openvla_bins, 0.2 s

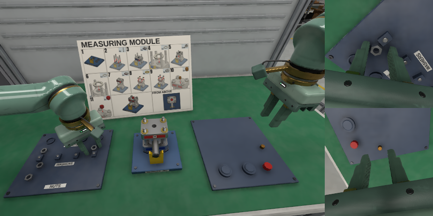R 294 26 406, 0 75 66, -8 -66 74, 30. L -228 128 485, 0 75 66, -75 44 -50, 32. Base. Camera 431, 0 -75 -67

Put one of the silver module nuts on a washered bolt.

128 128 128 128 128 128 69 128 128 127 130 128 128 0 128 128 128
